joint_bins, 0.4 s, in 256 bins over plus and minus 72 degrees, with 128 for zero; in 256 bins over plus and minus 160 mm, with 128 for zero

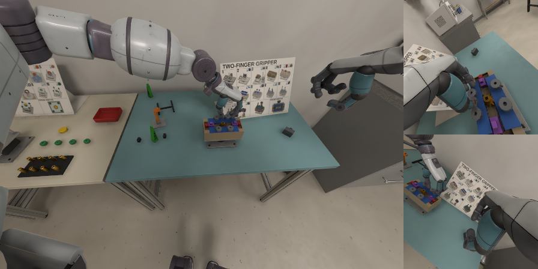R joints 123 77 -83 125 84 -67 25, 614 -298 300, 0 0 -100, 90 43 0, 13, tips 24 34 133, 26 82 135, 9 54 93. L joints 129 37 -115 106 99 -34 -4, 687 -18 135, 0 -1 -100, -36 93 -1, 27, tips 21 -34 153, 34 -81 154, 9 -81 155. Torso joints 458. Base. Head 11 51. Camera 202 14 561, 62 12 -77, 18 -98 0

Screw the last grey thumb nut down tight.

127 128 129 128 128 128 128 30 128 128 128 128 128 128 128 128 128 125 129 132 138 77 114 204 58 128 128 128 128 128 128 128 128 128 129 128 128 128 128 128
